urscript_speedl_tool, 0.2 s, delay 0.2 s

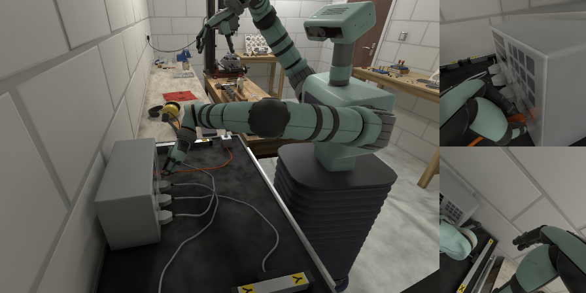R -10 102 752, 0 100 0, -100 0 -9, 81, tips 13 -10 103, 18 89 104, 3 89 105. L -166 421 550, -58 81 -13, -24 -1 97, 3, tips 12 -28 104, 13 -49 106, 6 -38 53. Base. Camera 468, 0 51 86, 100 -1 0

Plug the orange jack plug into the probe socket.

speedl(in_tool([0.000, 0.002, 0.001, 0.00, 0.00, 0.00]), a=5) # right
rq_move(0) # right
set_thumb([0.000, 0.000, 0.000]) # right
set_index([0.000, 0.000, 0.000]) # right
set_middle([0.000, 0.000, 0.000]) # right
speedl(in_tool([0.009, 0.001, 0.010, 0.00, 0.00, 0.00]), a=5) # left
rq_move(255) # left
set_thumb([0.000, 0.000, 0.000]) # left
set_index([0.000, 0.000, 0.000]) # left
set_middle([0.000, 0.000, 0.000]) # left
set_base([0.000, 0.000, 0.00])
